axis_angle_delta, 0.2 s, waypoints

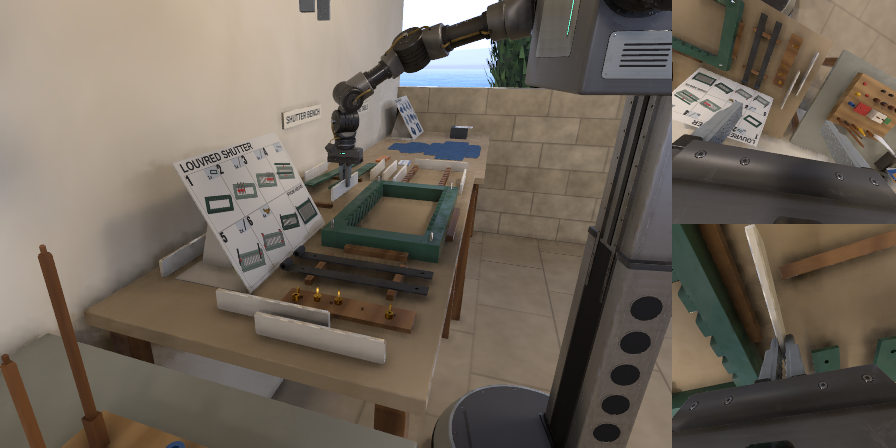R 609 -374 65, -1 1 -100, 97 -23 -1, 7. L 562 292 523, 0 0 -100, 0 100 0, 110. Base. Camera 425 964 446, 15 -92 -37, -99 -16 0

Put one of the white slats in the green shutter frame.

right position: -1.6 2.3 3.0; rotation: 0.19 0.34 -0.92 8.2; gripper: 0.0
left position: -0.1 0.0 0.0; rotation: -0.28 -0.90 -0.33 0.1
